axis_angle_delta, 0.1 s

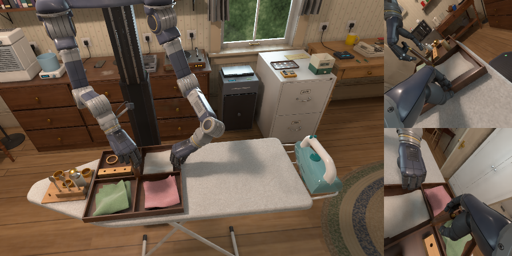R 501 54 1000, -1 0 -100, 77 64 -1, 38, tips 15 20 124, 23 73 126, 6 73 125, -10 40 66, -22 39 59. L 446 233 906, 0 -14 -99, 1 99 -14, 1, tips 16 -39 124, 21 -54 126, 5 -55 125, -13 -55 121, -28 -51 108. Base. Camera 1123 263 1649, -77 3 -64, 8 100 -5

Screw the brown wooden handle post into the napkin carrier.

right position: 0.0 0.0 0.0; rotation: -0.18 0.20 -0.96 0.1; gripper: 2.2; thumb: 0.0 0.9 0.0; index: 0.0 -1.1 -0.1; middle: 0.0 -1.0 0.0; ring: 0.0 0.0 -0.1; little: 0.0 0.0 0.0
left position: 0.0 0.0 0.0; rotation: -0.41 -0.15 0.90 0.2; gripper: 0.0; thumb: 0.2 -1.9 -0.8; index: -0.1 1.3 -0.5; middle: 0.0 0.5 -0.2; ring: 0.1 0.5 -0.2; little: 0.0 0.0 0.0
base: 0.0 0.0 0.0
